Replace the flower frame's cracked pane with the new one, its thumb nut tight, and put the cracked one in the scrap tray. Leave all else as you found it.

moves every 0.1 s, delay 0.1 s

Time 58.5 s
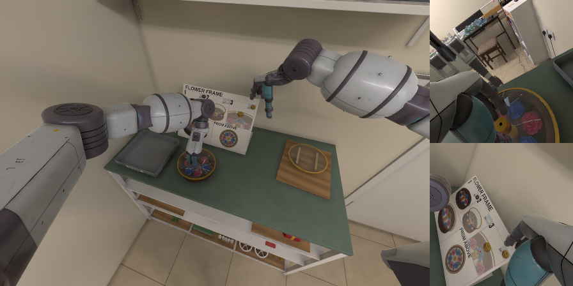C548 R547606402500600500466500594083t521486652i522625654m508554593e644567304 L477666375502600500522500597035t521469653i534414654m509414654e416573325 E491548

hold
hold
hold
L501500500t500498500m500502500
L501500500t500495500i500504500m500506500
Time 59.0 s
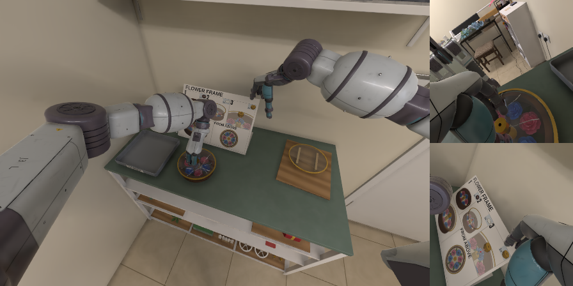C548 R547606401500600500466500594083t521486652i522625654m508554593e645567304 L477666375500600500523500597035t521469653i534414654m509414654e417573326 E491548

Li500508500m500505500
Li500509500m500505500
Lt500497500i500504500m500505500
Li500503500
Lt500497500m500500499
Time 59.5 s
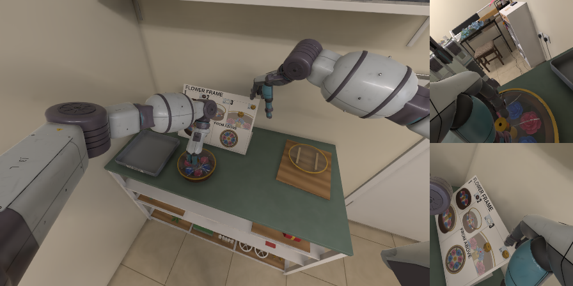C548 R548606401500600500466500594083t521486652i522625654m508554593e645567304 L478666375500600500523500597022t521464653i534422654m509420655e418573326 E491548

L500500501500497500500t500501500i500499500m500501499
L500501501500478500500t501494498i499502499m500505498
L499501500501457500500t501488496i499506498m500509497e473510489
L498501499501446500500t501490497i499506498m500507498
L498500499500444499500t501489497i499506498m500506498e452509479
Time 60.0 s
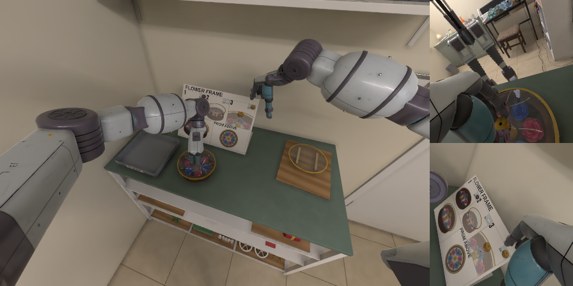C548 R547606401500600500466500594083t521486652i522625654m508554593e645567304 L477666375499600501483499599018t522461652i534423654m509422654e412575324 E491548

L498501499500444498500t501487497i498507499m500507498
L498501499501444498500t502485496i498507498m500508497e444505470
L498501498501444498500t502483495i498508498m499509497
L498501498501446498500e448498467
L499501498501453498500
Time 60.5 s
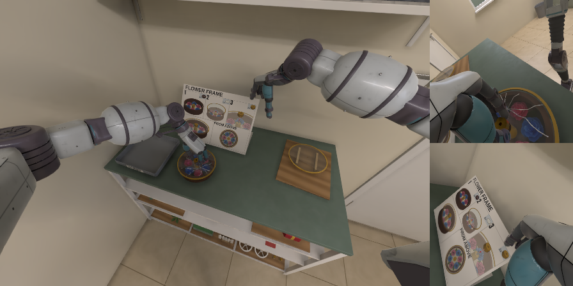C548 R547606402500600500466500594083t521486652i522625654m508554593e645567304 L477666374498600500407498538017t521460652i533424654m508423654e387578311 E491548

L499500499501460498500e468485481
L499501499501464498500e476478488
L500501499501469499500
L500500499501473499500
L500500498501475499500e490488495
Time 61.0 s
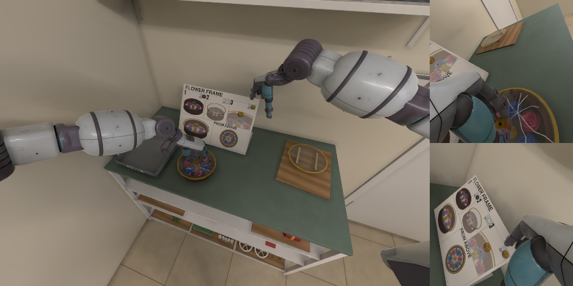C548 R547606402500600500466500594083t521486652i522625654m508554593e645567305 L477666374499600499404499471016t521460652i533424654m508423654e372570303 E491548

L500501498501475499500e490504490
L501501497500474499500e489525482
L501501497500472500500e491540478
L501501498501469500500
L502501499501468500500
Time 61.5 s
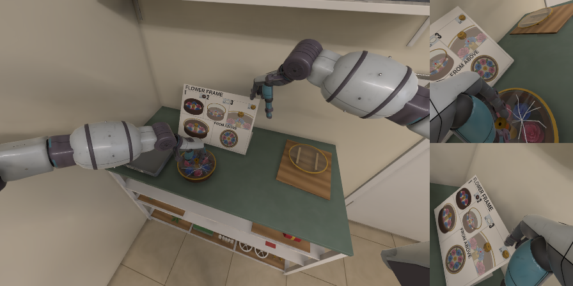C548 R548606401500600500466500594083t521486652i522625654m508554593e645567304 L477666374500600499429499430016t521460652i533424654m508423654e368575296 E491548

L502501499501463501500
L502501499501457501500e516536495
L503501500501452501500
L503501500501448501500e535535509
L503502500500445501500
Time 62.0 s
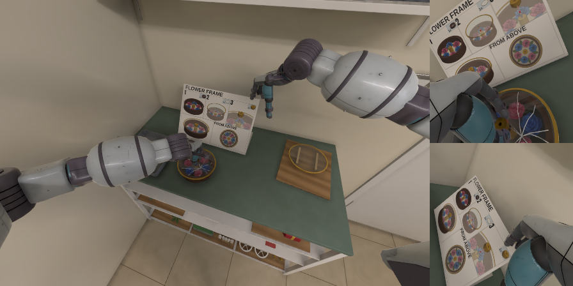C548 R548606401500600500466500594083t521486652i522625654m508554593e645567304 L478666374501600499497499400016t521460652i533424654m508423654e373594292 E491548

L503502501500445502500e552532519
L502501501500457502500e543518520
L502501500500478502500
L501501500500493502500
L501501500
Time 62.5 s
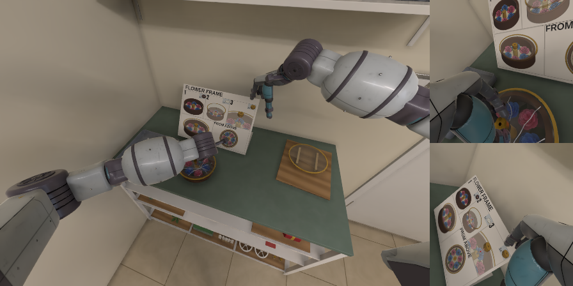C548 R547606401500600500466500594083t521486652i522625654m508554593e645567304 L478666374501600500562499422016t521460652i533424654m508423654e391606298 E491548

hold
Lt501492498i499504499m500505498
Lt499500500i500501500m500501500
Lt500501500i500499500m500499500
hold
Lt500501500i500499500m500499500
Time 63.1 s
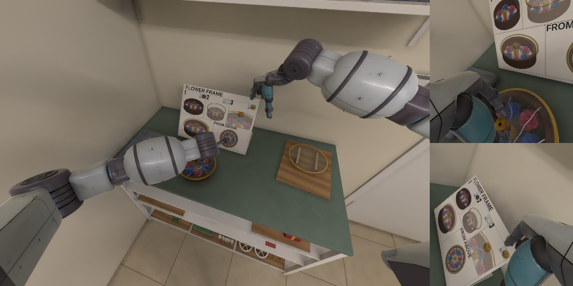C548 R548606401500600500466500594083t521486652i522625654m508554593e645567304 L478666374500600500562500422020t521462652i534422654m508422654e392606299 E491548

Li500499500m500499500
Lt500505500i500494500m500495500
Lt501507501i500491500m501492500
Li500493500m501492500
Li500497500m501496500
Lm501500500
hold
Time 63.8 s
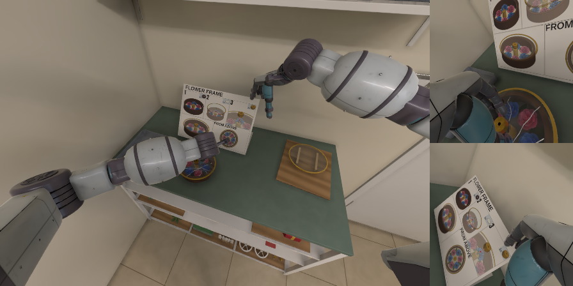C548 R548606401500600500466500594083t521486652i522625654m508554593e645567304 L478666374500600500562500422036t521469653i534414654m509413654e392606299 E491548

L500500500500512500500
L500500499500534500500e467478491
L498499499500550500500
L497498498500555499500e452464484
L497500497499554498500
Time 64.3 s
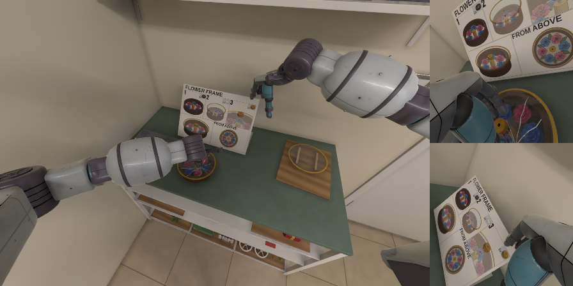C548 R547606402500600500466500594083t521486652i522625654m508554593e645567304 L478667374498600500516500401035t521469653i534414654m509414654e382599296 E491548

L498499499499550498500e467464492
L498499501499546498500
L499499501500539498500
L498498502500533497500
L499498501499531498500e500462515
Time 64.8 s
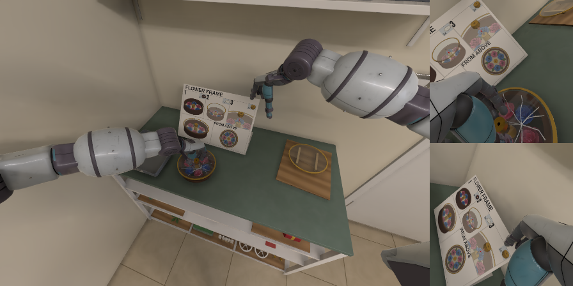C548 R548606401500600500466500594083t521486652i522625654m508554593e645567304 L478667373498600500438499422035t521469653i534414654m509414654e368581294 E491548

L498498502499529499500e506459520
L498499503499526499500
L498501502499525499500
L499500502499524500500e507510503
L500499502499525500500e508523500
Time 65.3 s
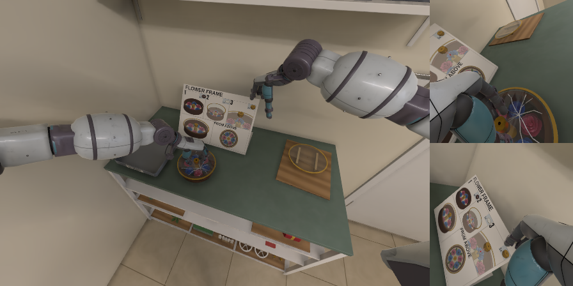C548 R547606401500600500466500594083t521486652i522625654m508554593e645567304 L477667374499600500408500462035t521469653i534414654m509414654e370567301 E491548

L500500501499530500500
L500501500499534500500
L500499502500537500500
L501500502499544501500e536509523
L501501502499551501500
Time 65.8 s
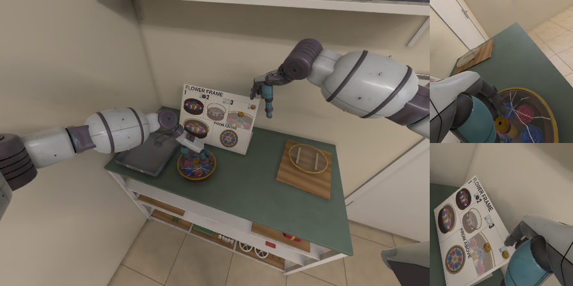C548 R548606401500600500466500594083t521486652i522625654m508554593e645567304 L477666374500600501402500521035t521469653i534414654m509414654e377578304 E491548

L502499502499555501500e554499534
L502500501499556502500
L502499502499556503500e557490531
L501499501499556503500
L501498501500555503500e548486522
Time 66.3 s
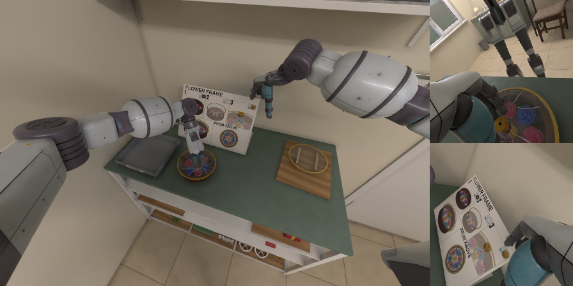C548 R547606401500600500466500594083t521486652i522625654m508554593e645567304 L477666374502600501465500594035t521469653i534414654m509414654e402578319 E491548

L501499501500552503500
L501498502500533503500
L500501500500513503500
L499500501
L499499501500500501500
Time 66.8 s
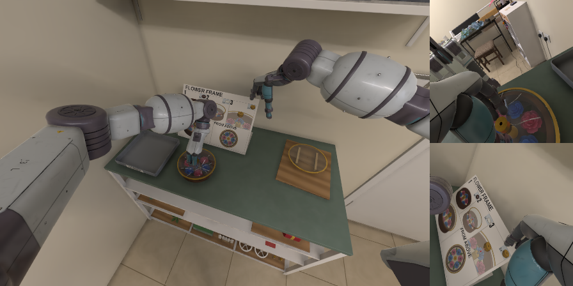C548 R547606402500600500466500594083t521486652i522625654m508554593e644567305 L478666375500600500524500597035t521469653i534414654m509414654e417574326 E491548

Lt500498500i500501500m500502500
Lt500494500i500505500m500505500
L499500500i500508500
Lt500495500i500505500m500505500
Lt500496500i500505500m500505500
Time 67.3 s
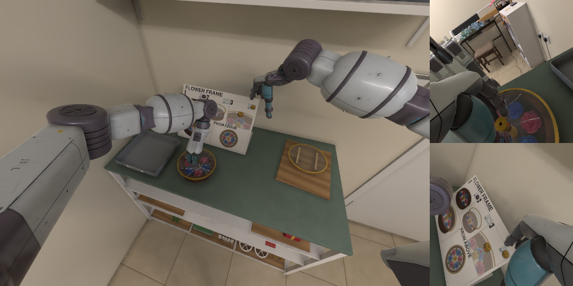C548 R547606402500600500466500594083t521486652i522625654m508554593e645567305 L477666375500600500524500597025t521464653i534420655m509418654e418574326 E491548

Lt500499500i500501500m500501500
Lt500494498i500503499m499503498
Lt501488496i499505498m499505497
L500500501500496500500t501493498i499502499m500504498
L499500500501478500500t501492498i499503499m500504499e487502496
L498500499501457500500t501491497i499504499m500505498
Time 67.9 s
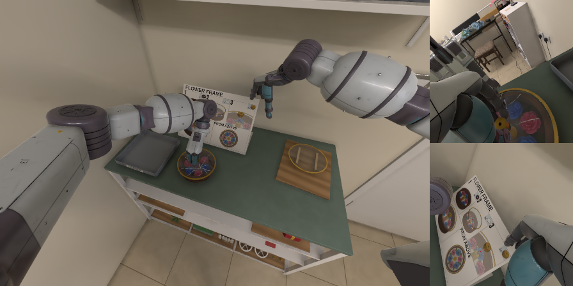C548 R547606402500600500466500594083t521486652i522625654m508554593e645567304 L477666375500600500522500598018t522460652i533423654m509420654e417574326 E491548

L498500499500446499500t501489497i499506499m500507498e460511484
L498501499500444498500t501487496i499506498
L499500499501444498500t502485495i499507498m500508497e448508474
L499500499501444498500t502484495m499509497
L499501499501444498500e446503468
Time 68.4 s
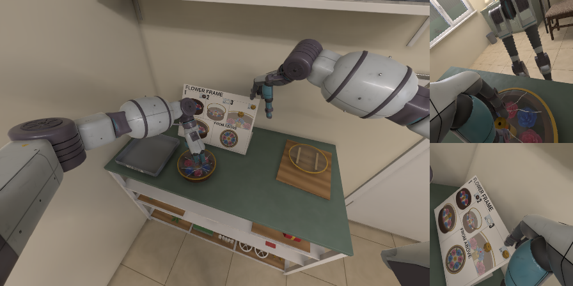C548 R547606401500600500466500594083t521486652i522625654m508554593e645567304 L477666374499600500437499578017t521459652i533424654m509420654e398578317 E491548

L499501499501446498500
L500500499501453498500m500508497e457494473
L500500499501460497500e468486481
L500500500501464498500
L500500500501468499500e482478492
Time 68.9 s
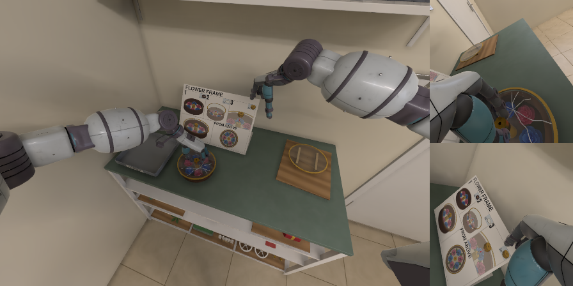C548 R548606401500600500466500594083t521486652i522625654m508554593e645567304 L477666374499600499400499499017t521459652i533423654m508421654e376575304 E491548

L500500499501472499500
L500500499501474499500e489489494
L501500498501475499500e490508488
L502500498501474499500e490528481
L502500498501472499500e492540478
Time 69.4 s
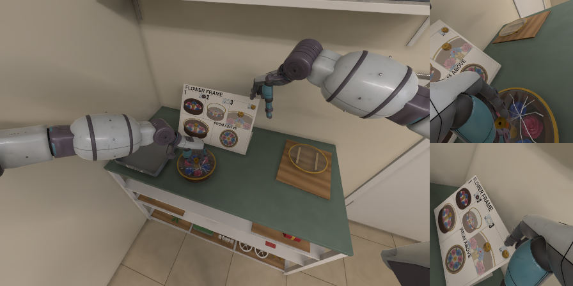C548 R547606401500600500466500594083t521486652i522625654m508554593e645567304 L477666374499600499414499449017t521459652i533423654m509421654e369569300 E491548

L501501499501470500500
L502500499500468501500
L502500499501462501500
L502501500501457501500i499508497e516536494
L502501500501452501500
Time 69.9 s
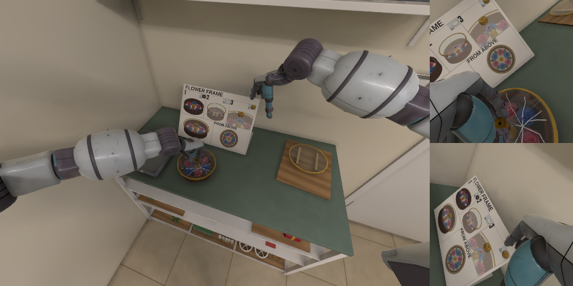C548 R548606401500600500466500594083t521486652i522625654m508554593e645566304 L477666373500600499456499410017t521459652i533423654m508421654e368588291 E491548

L502500500501448501500e536535509
L503501500501445502500
L503500502500445502500e552530520
L502500501500459502500e541515519
L501497500500480503500
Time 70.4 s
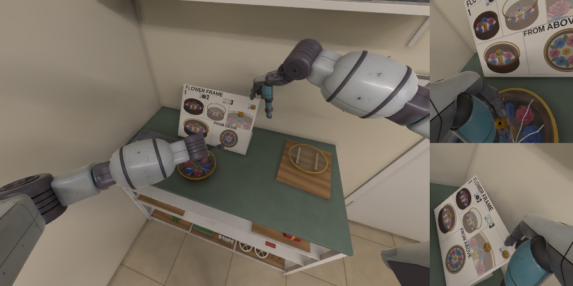C548 R547606401500600500466500594083t521486652i522625654m508554593e645567304 L478666374502600500548499412017t521459652i534424653m509421654e387606295 E491548

L500494500
L500494499
L501495499t501492498i499505499m500505498
hold
hold
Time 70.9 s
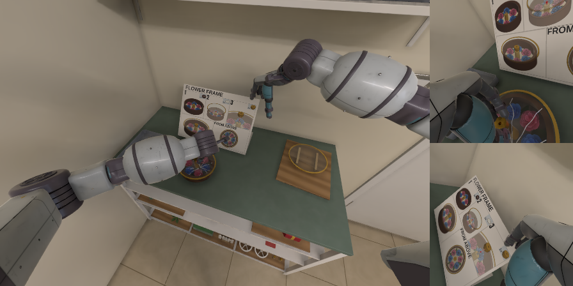C548 R548606402500600500466500594083t521486652i522625654m508554593e645567305 L478664374500600500562500422017t521459652i534424653m509421654e392606299 E491548

hold
Lt502488497i498506498m500506498
L500496500t502485495i498507497m500507497
L503493500500501500500t502484495i498508497m500508497
L512491499500505500500
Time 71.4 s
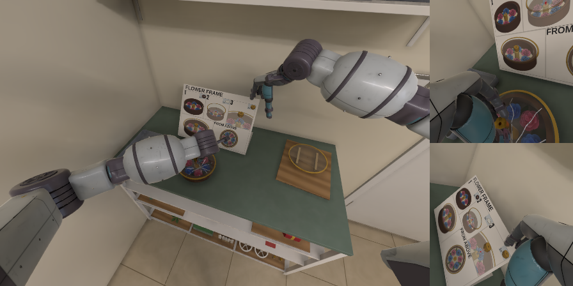C548 R547606402500600500466500594083t521486652i522625654m508554593e645567304 L478663374500600500562500422017t521460652i533424654m509421654e392606299 E491548

L522492498500509500500t502485495e506495509
L533495498500513500500e511495512
L541498498500517500500e516497512
L546501497500519500500t501488497i499507498m500506498e519498511
L547501496500519499500t502486496i499508498m500507498e520497511
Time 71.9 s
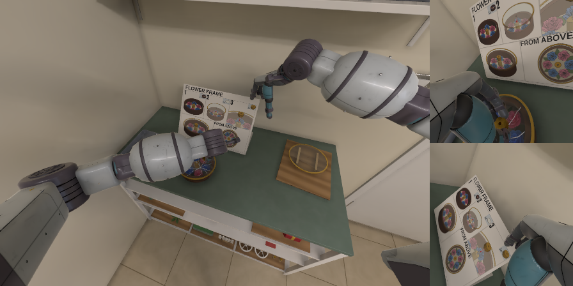C548 R548606401500600500466500594083t521486652i522625654m508554593e645567304 L491660373500600500546500411017t521459652i533423653m509421654e397604303 E491548

L547502496500518499500m500508497e520498512
L545502497500518499500t502485495e520498511
L540508497500516499500e519501508
L533512498500513499500e517503505
L523522498500508499500e514508500
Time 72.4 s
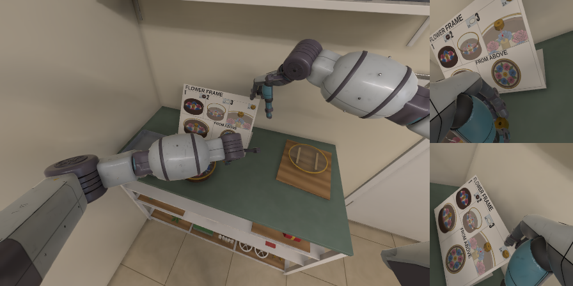C548 R547606401500600500466500594083t521486652i522625654m508554593e645567304 L515662372499600500516500401017t521459652i534424654m509421654e408603309 E491548

L513528499e510512496
L507527499500501499500e507512495
L503523499e504510495
L501516500
L500511500t501488497i498507498m500506498
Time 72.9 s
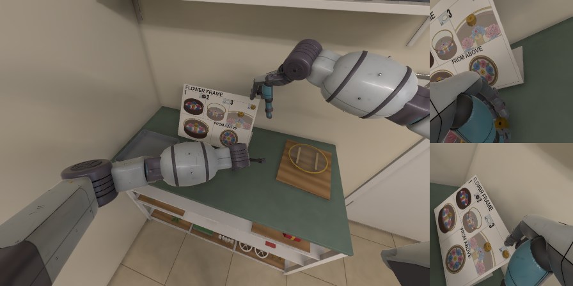C548 R547606401500600500466500594083t521486652i522625654m508554593e645567304 L522674371500600499508499400017t521459652i534424654m509421654e414608309 E491548

L500508500t501492498i499506498m500504498
L500505500501500500500
hold
Li499505498
hold
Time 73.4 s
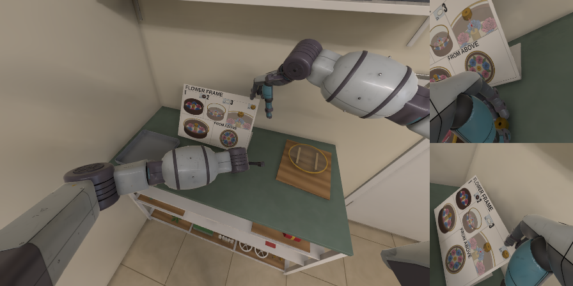C548 R547606402500600500466500594083t521486652i522625654m508554593e645567304 L522678371500600500508500400017t521460652i534424654m509421654e414610308 E491548

hold
Lt500495499i499503500m500502500
Lt500501500i500500501m500501500
Li500499500m500499500
Lt500501500
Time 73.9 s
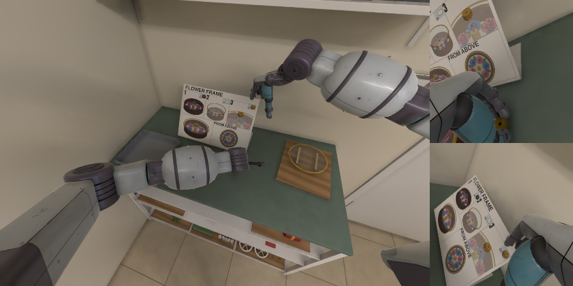C548 R547606402500600500466500594083t521486652i522625654m508554593e645567304 L522678371500600500508500400019t521460653i534423654m509420654e414610308 E491548

Lt500501500m500499500
Li500499500m500498500
Lt500506500i500495500m500494500
Lt500511500i500489500m500490500
Lt501513500m500493500
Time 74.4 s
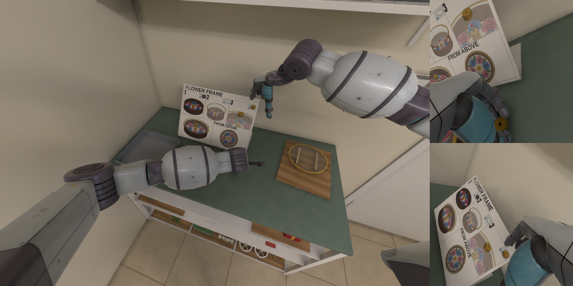C548 R547606402500600500466500594083t521486652i522625654m508554593e645567304 L522678371500600500508500400024t521463652i534421654m509417654e414610307 E491548

Lt501511501i500495501m500497501
Lt500505501m500501501
Lt500499500
R498502499 L500499500t500497500
R495505497500501501500 L500498500
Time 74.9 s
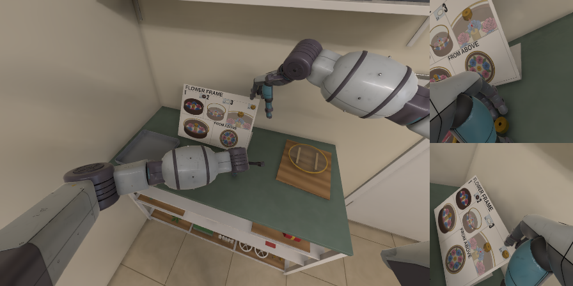C548 R547606402500600500466500594083t521486652i522625654m508554593e645567304 L522678371500600500508500400044t522476653i534412655m509411655e414610308 E491548

R490511495500502501500 L500493500
R484517492499503502500 L500488500
R479521489499503502500 L500481501
R477524487499504502500 L500474501e496488507
R476525487500504503500 L496470500e492485507
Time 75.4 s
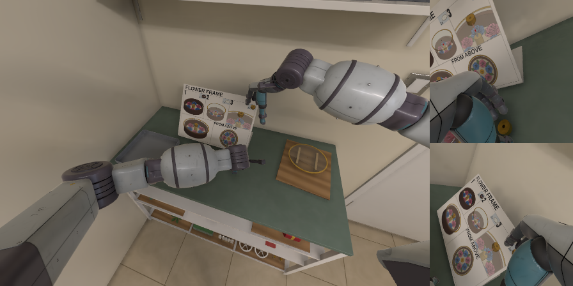C548 R541613398498600499469500595083t521486652i522625654m508554593e643570305 L522673371500600500508500400041t522473653i534412655m509412655e414608308 E491548

R476525487500504503500 L489470500500500499500e485485504
R476525487499504503500 L477475501500500498500
R475525487499505503500 L465484501499500496500
R475526487500505503500 L454493502499501495500e453493481
R474526487500504503500 L448497502500501495500e448491476
